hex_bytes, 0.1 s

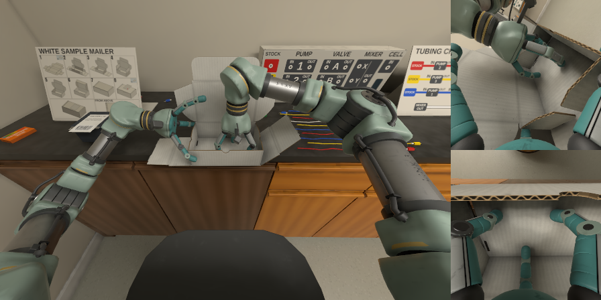R 31 363 394, -1 100 1, -87 -1 50, 82, tips 0 -48 146, 43 25 146, -42 24 146. L -73 283 408, 98 17 1, -8 49 -87, 142, tips 0 106 129, 86 -50 136, -91 -53 132. Base. Head 0 43. Camera 380, 0 68 73, 100 0 0

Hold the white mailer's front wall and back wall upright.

8007FF6FD7FA7FC7F780B8008217FA7F37F47FA8207DA7FA7F87FC7FE800800800000800800800800800800800800800800800800800800
